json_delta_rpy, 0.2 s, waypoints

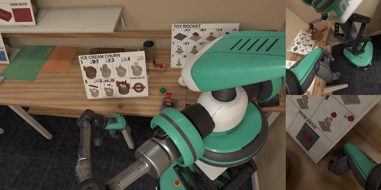R 327 -618 20, 6 11 -99, 90 -44 1, 18, tips 15 24 124, 15 69 125, 7 44 74, -10 40 66, -21 39 59. L 275 316 222, 0 0 -100, 26 97 0, 29, tips 15 -16 124, 15 -77 125, 6 -43 74, -10 -40 66, -22 -39 59. Base. Camera -188 397 1076, 54 -27 -79, -58 -81 -12

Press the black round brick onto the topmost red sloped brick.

{"right": {"position": {"x": -2.6, "y": -0.3, "z": 0.7}, "grip": 0.11, "thumb": {"thumb_x": 0.0, "thumb_y": 5.0, "thumb_z": 0.0}, "index": {"index_x": 0.0, "index_y": -5.0, "index_z": 0.0}, "middle": {"middle_x": 0.1, "middle_y": 0.1, "middle_z": -0.2}, "ring": {"ring_x": 0.0, "ring_y": 0.1, "ring_z": -0.2}, "little": {"little_x": -0.2, "little_y": 0.5, "little_z": -0.4}}, "left": {"position": {"x": 0.1, "y": 0.1, "z": -0.1}, "grip": 0.31, "thumb": {"thumb_x": -0.1, "thumb_y": -0.1, "thumb_z": 0.0}, "index": {"index_x": 0.0, "index_y": 0.1, "index_z": 0.0}, "middle": {"middle_x": 0.0, "middle_y": -0.9, "middle_z": -0.6}, "ring": {"ring_x": 0.0, "ring_y": 0.1, "ring_z": 0.0}, "little": {"little_x": 0.2, "little_y": 0.1, "little_z": -0.5}}}
